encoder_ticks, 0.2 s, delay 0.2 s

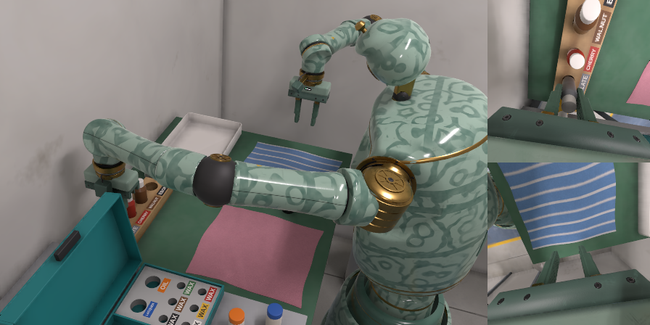R joints 121 59 -93 135 -109 106 -52, 389 -207 126, -1 7 -100, 100 7 -1, 38. L joints 118 32 -115 52 -102 100 -100, 673 335 86, 0 1 -100, -100 -9 0, 26. Torso joints 193. Base. Camera 93 1004 869, 30 -75 -60, -91 -40 5
3423,2720,991,3583,808,3259,1459,38,3392,2413,742,2635,887,3190,914,26,193,0,0,2048

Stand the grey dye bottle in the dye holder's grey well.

3423,2721,991,3584,808,3259,1459,38,3356,2415,752,2637,888,3151,936,17,193,0,0,2048
